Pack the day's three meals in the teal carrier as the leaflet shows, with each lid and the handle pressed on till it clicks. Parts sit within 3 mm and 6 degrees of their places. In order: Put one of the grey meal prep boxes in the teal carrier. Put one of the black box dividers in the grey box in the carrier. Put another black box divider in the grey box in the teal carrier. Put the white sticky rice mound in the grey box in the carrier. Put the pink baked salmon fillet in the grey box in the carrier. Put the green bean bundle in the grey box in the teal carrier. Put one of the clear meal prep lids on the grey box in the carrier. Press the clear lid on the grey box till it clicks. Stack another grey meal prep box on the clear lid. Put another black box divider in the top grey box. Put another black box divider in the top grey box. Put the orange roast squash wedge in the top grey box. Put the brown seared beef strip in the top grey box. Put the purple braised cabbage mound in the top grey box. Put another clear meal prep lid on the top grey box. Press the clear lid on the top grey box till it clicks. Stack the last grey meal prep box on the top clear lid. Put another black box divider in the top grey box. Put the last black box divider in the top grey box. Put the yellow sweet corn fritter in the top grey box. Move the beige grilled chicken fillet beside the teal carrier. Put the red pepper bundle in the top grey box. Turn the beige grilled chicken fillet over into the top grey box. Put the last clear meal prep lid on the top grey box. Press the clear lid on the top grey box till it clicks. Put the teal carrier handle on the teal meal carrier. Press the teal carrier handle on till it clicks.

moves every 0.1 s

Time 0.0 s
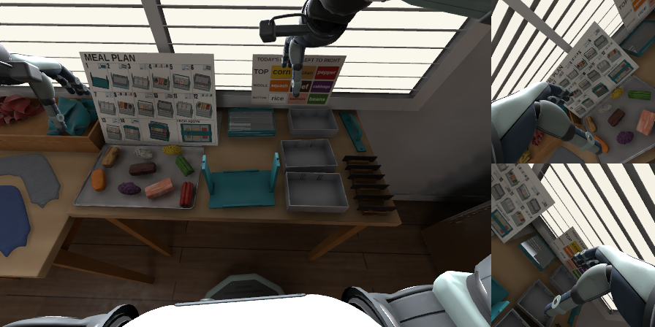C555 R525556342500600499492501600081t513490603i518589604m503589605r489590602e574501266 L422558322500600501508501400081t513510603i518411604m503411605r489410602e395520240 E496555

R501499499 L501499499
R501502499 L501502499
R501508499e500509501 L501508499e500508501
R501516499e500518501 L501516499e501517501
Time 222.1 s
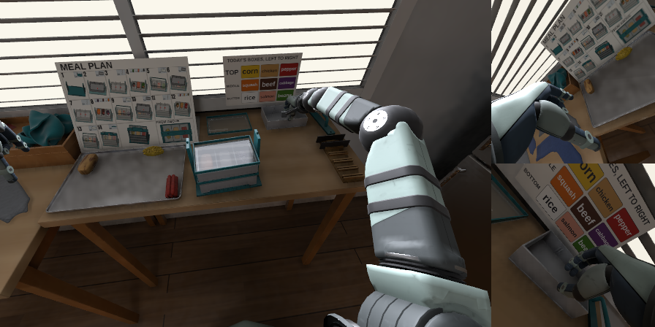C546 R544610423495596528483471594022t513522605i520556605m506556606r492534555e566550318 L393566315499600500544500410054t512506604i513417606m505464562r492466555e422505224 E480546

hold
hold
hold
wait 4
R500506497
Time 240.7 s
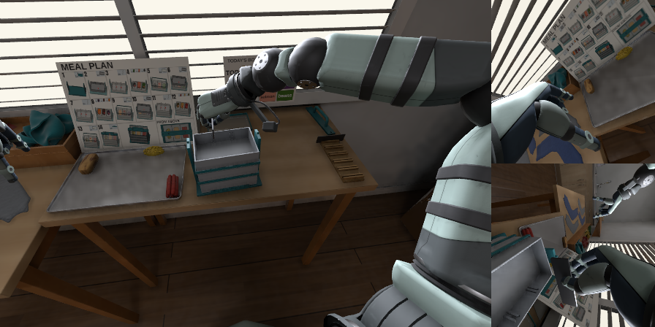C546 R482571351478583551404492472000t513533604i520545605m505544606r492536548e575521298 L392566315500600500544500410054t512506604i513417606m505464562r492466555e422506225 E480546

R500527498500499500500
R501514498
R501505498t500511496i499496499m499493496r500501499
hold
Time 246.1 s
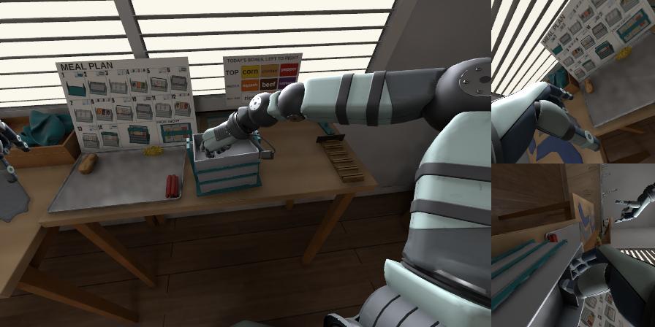C546 R482593350479587544406494466009t512528604i520550605m505549605r492536547e572527305 L392566315500600500544500410054t512506604i513417606m505464562r492466555e422506225 E480546

Rr500498506
R501494499r500499505
R501486499
R501477499t500496500i500504500m500503500r500500502e501495496
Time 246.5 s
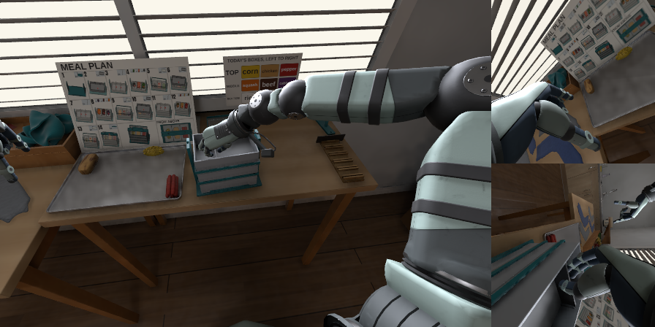C546 R482590350478587544406494466013t513527604i520551605m505552605r492534554e573526304 L392566315500600499544500410054t512506604i513417606m505464562r492466555e422506225 E480546

R500469499e500493494
R501467499t500497500
R500470499
R500479499
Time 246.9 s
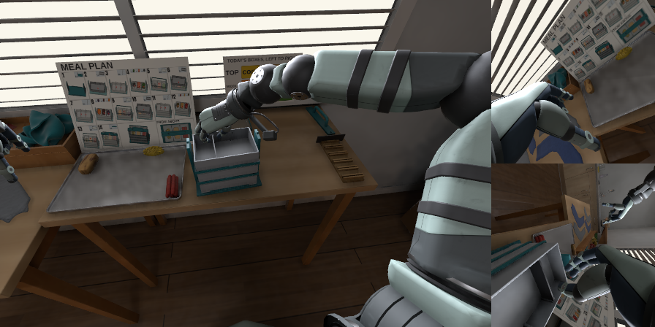C546 R482578350478587544406494466019t512524604i520555605m505555605r492534555e573523301 L392566315500600500544500410054t512506604i513417606m505464562r492466555e422506225 E480546

R500490499
hold
hold
hold
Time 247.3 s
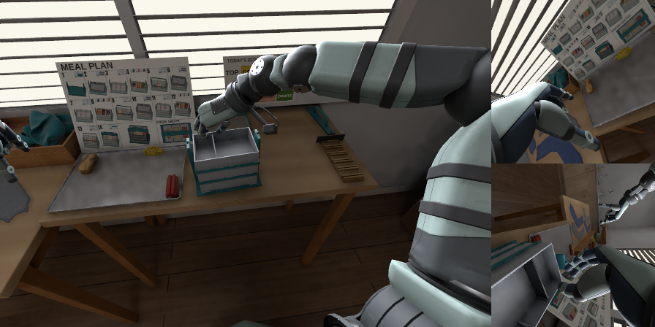C546 R482575350479587544406494466019t512523604i520555605m505555605r492534555e573522300 L392566315500600500544500410054t512506604i513417606m505464562r492466555e422506225 E480546

B503500496
B513499484
B526497469
B537495457
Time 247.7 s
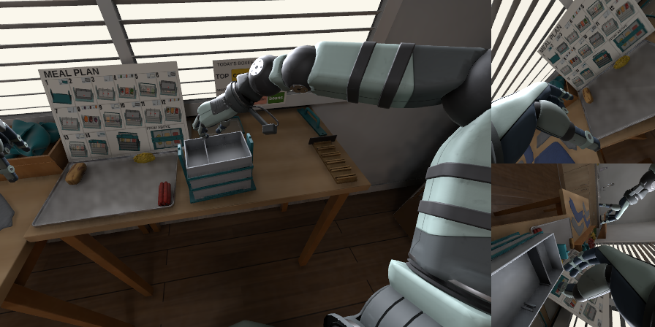C545 R481575351479587544406494466019t512523604i520555605m505555605r492534555e572522302 L392566316500600500544500410054t512506604i513417606m505464562r492466555e422506224 E480546

B542495450
B541495451
L502498497 B536496457
B525497470
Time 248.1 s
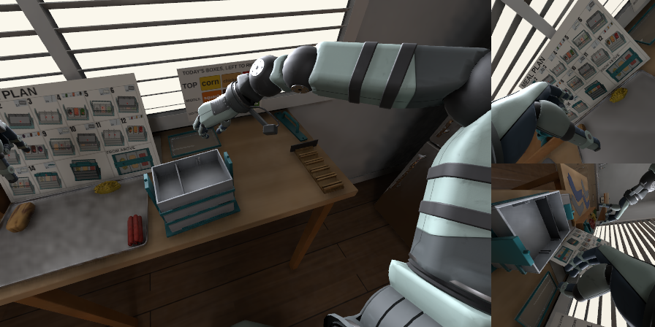C546 R482576349479588543406494466019t512523604i520555605m505555605r492534555e573522298 L393566315500600499544499410054t512506604i513417606m505464562r492466555e423505221 E480546

B511498486
hold
hold
hold
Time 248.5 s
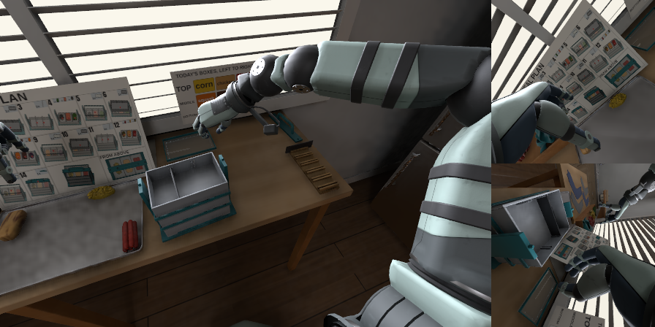C545 R482575350478587544406494466019t512523604i520555605m505555605r492534555e573522300 L393565315499600500544500410054t512506604i513417606m505464562r492466555e422505225 E480546

hold
hold
hold
hold
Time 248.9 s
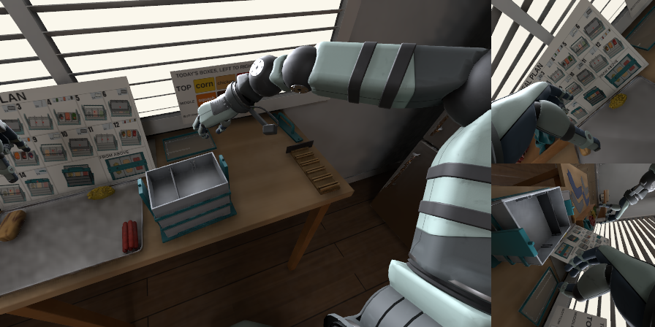C546 R482575350479587544406494466019t512523604i520555605m505555605r492534555e573522300 L393566315500600499544500410054t512506604i513417606m505464562r492466555e422506224 E480546

hold
R501499498
E501500
R500500500 E516500
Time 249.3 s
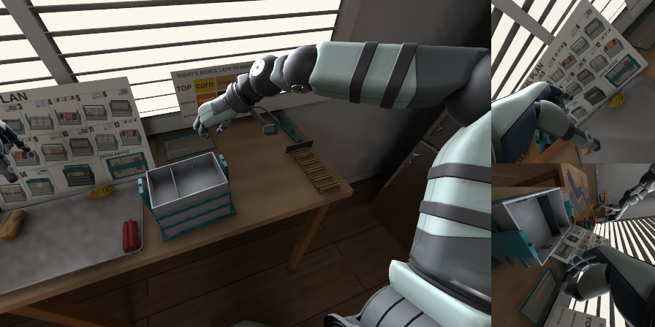C546 R482575350479587544406494466019t512523604i520555605m505555605r492534555e573522300 L393566316500600500544500410054t512506604i513417606m505464562r492466555e422506225 E481546

E543500
E570500
E582500
E571500
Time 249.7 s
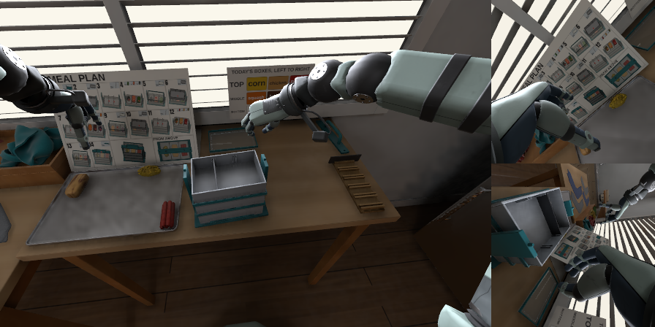C546 R516575351491587548400494493019t512523604i520555605m505555605r492534555e591522278 L421566343499600500518500402054t512506604i513417606m505464562r492466555e425506247 E496546

hold
hold
hold
hold
hold
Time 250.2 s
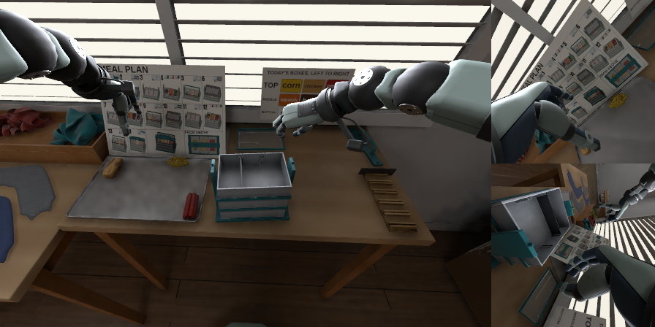C546 R530575349497587549400494504019t512523604i520555605m505555605r492534555e596522269 L434566351499600500507500400054t512506604i513417606m505464562r492466555e428506256 E503546

hold
hold
R508503500500505500500
R516506500500510500500
R524509501500514501500
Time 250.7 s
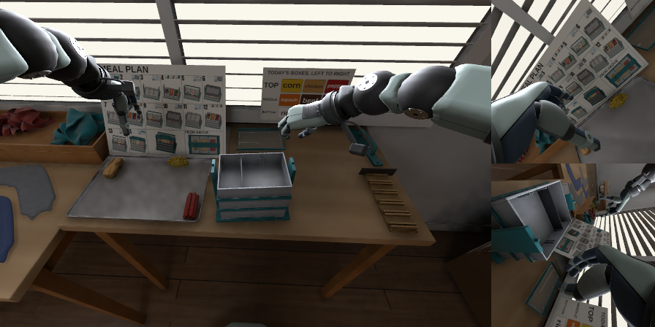C546 R534577350501587549401494513019t512523604i520555605m505555605r492534555e597522267 L434566351499600500507500400054t512506604i513417606m505464562r492466555e428506256 E503546

R529512502501517501500
R531512502501518500500
R531513502500518500500
R530513502500519500500
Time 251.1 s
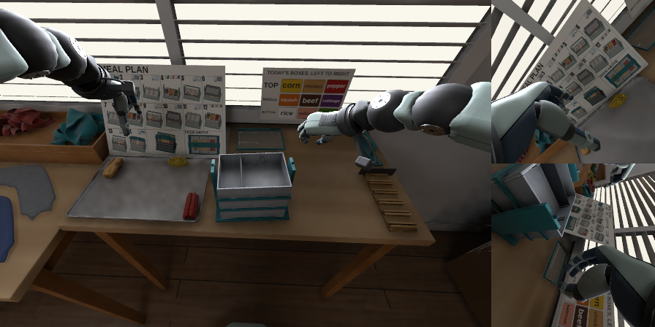C546 R548583351513587547408493539019t512523604i520555605m505555605r492534555e602523264 L434566351499600500507500400054t512506604i513417606m505464562r492466555e427506256 E503546

R530512503500519501500
R530512503500519501500
R531513503501519500500
R531512502501518500500e505505500
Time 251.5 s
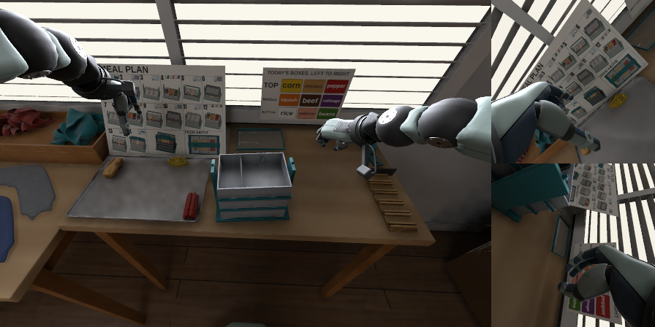C546 R561589353525587542423492563019t512523604i520555605m505555605r492534555e604524262 L434566351499600500507500400054t512506604i513417606m505464562r492466555e427506256 E503546

R531512502500518500500e504506502
R530513503500519500500
R531513503500519500500
R531512503500519500500
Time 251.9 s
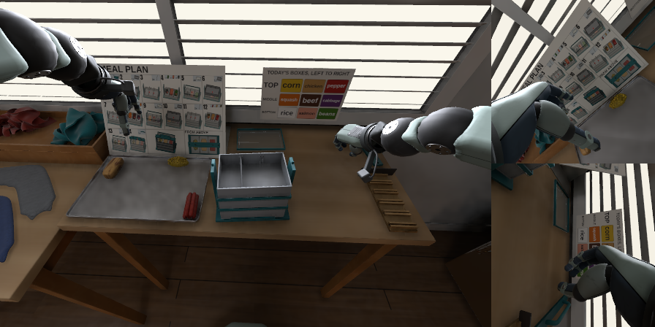C546 R575594355535588533443492582019t512523604i520555605m505555605r492534555e605526262 L434566351499600500507500400054t512506604i513417606m505464562r492466555e428506256 E503546

R530512503501518500500
R530513503501518500500
R531513503500519501500
R531512503500519501500
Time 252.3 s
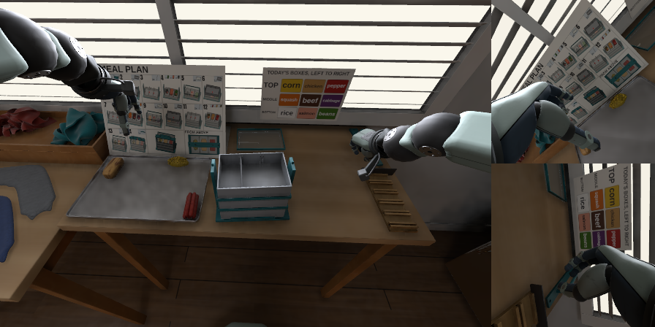C546 R589600356542588522468491594019t512523604i520555605m505555605r492534555e604527265 L434566351499600500507500400054t512506604i513417606m505464562r492466555e427506256 E503546

R531512503501519500500
R530512504501518500500
R529512503500517500500e496509515
R521514502500513500500
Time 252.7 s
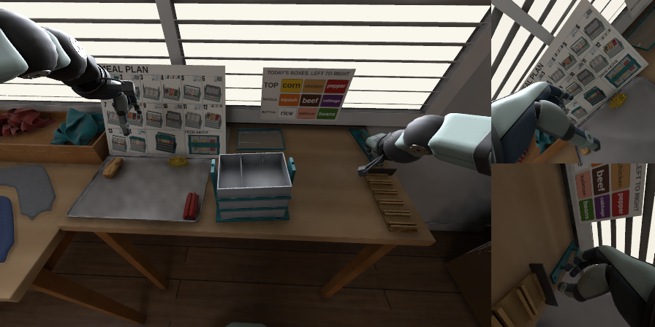C546 R602606358547588511493491599019t512523604i520555605m505555605r492534555e602529270 L434566351499600500507500400054t512506604i513417606m505464562r492466555e428506256 E503546

R512515501500507500500
R505509500500503500500
hold
hold
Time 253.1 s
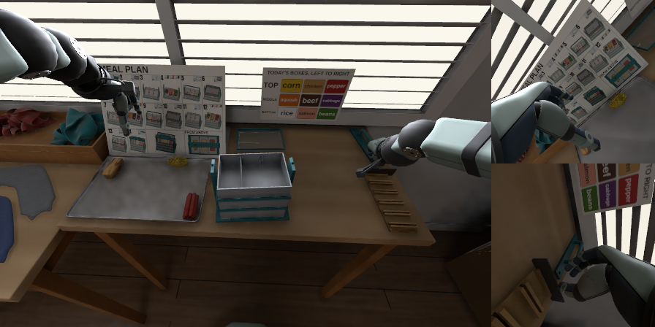C546 R604609358547588509498491600019t512523604i520555605m505555605r492534555e602532273 L434566351499600500507500400054t512506604i513417606m505464562r492466555e427506256 E503546

hold
hold
R499499499
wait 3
R499507498
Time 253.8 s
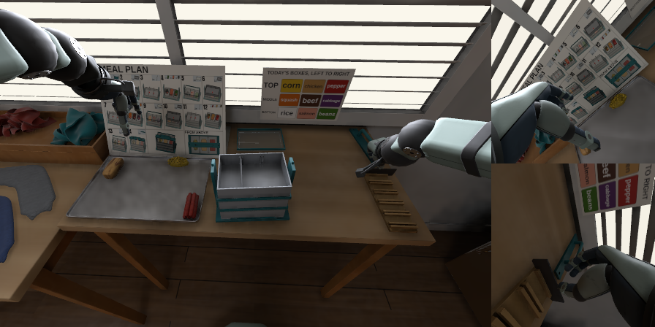C546 R603609358547588509498491600019t512523604i520555605m505555605r492534555e602532273 L434566351499600500507500400054t512506604i513417606m505464562r492466555e427506256 E503546

R500515498
R500518498
R500515499t500501500i500499500m500499500
R500510499t500505500i500496500m500496500
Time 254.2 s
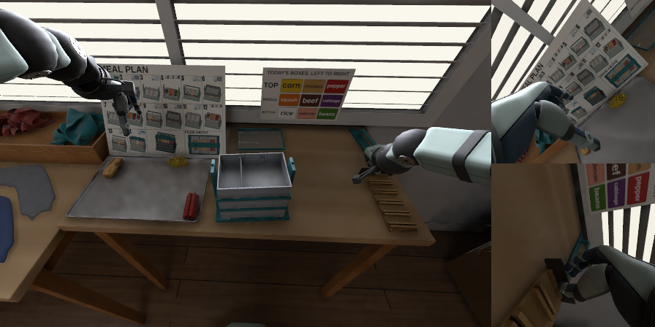C546 R603616358547588509498491600019t512524604i520555605m505555605r492534555e602534275 L434566351499600500507500400054t512506604i513417606m505464562r492466555e427506256 E503546

R500504499
Rt500504500i500496500m500496500
Rt500504500i500496500m500496500
Rt500504500i500496500m500496500
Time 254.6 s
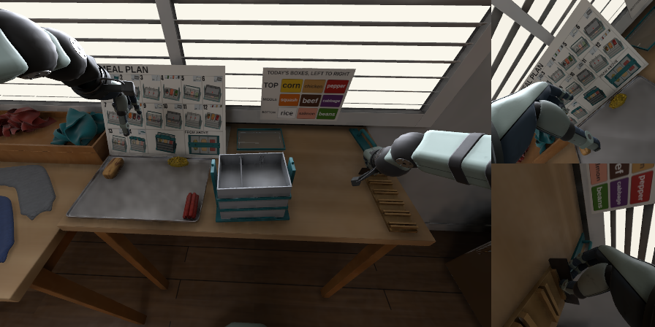C546 R603617358547588509498491600009t513529604i520550605m505550605r492534555e602535275 L434566351499600500507500400054t512506604i513417606m505464562r492466555e427506256 E503546

Rt500504500i500496500m500496500
Rt500504500i500495500m500496500
Rt500504500i500495500m500496500
Ri500495500m500496500
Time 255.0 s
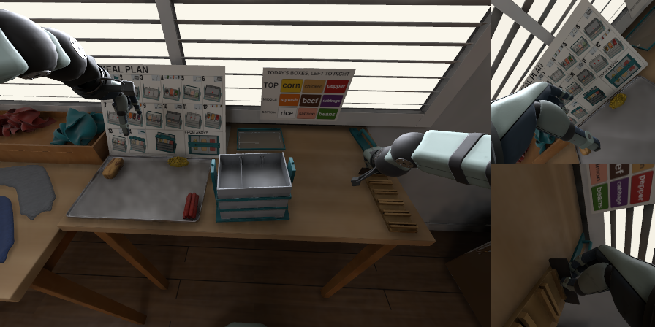C546 R603617358547588509498491600001t513532605i520546606m505546605r492534555e602535275 L434566351499600500507500400054t512506604i513417606m505464562r492466555e427506256 E503546

Rt500502499i499499499m500500499
Rt501507497i499497498m500498498r500500499
Rt501512495i498496497m500497497r500500498
R499498499t501513495i499495498m500495498
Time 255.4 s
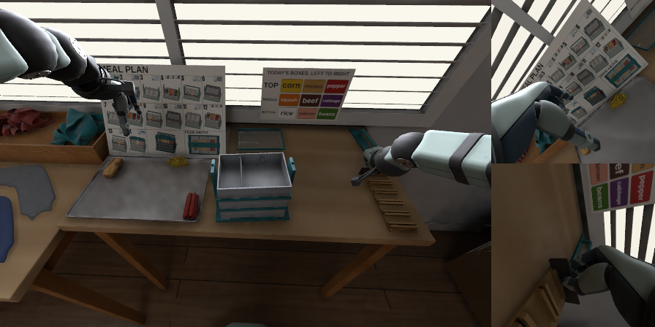C546 R603617358547588509498491600000t513533604i520545605m505545604r492534554e602535275 L434566351499600500507500400054t512506604i513417606m505464562r492466555e427506256 E503546

R499490499t501511496r500500498
R497480498501499500500r500500498
R487476494501493499500i498494498r500500498
R477476490500487499500r500500498
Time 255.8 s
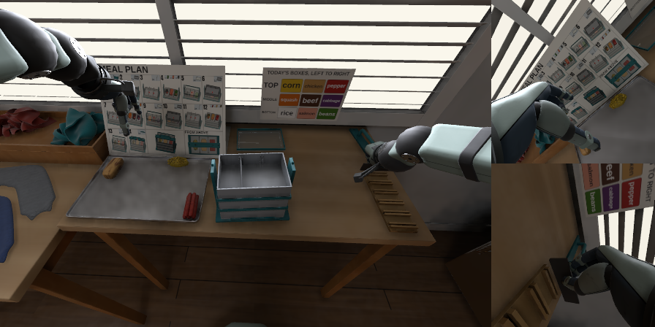C546 R601611357547588512493490599000t513534604i520545605m505545605r492534552e602531272 L434566351499600500507500400054t512506604i513417606m505464562r492466555e427506256 E503546

R469477488500484499500
R465478487501482499500r500500498e508493482
R463479486501480499500
R464479486501480499500
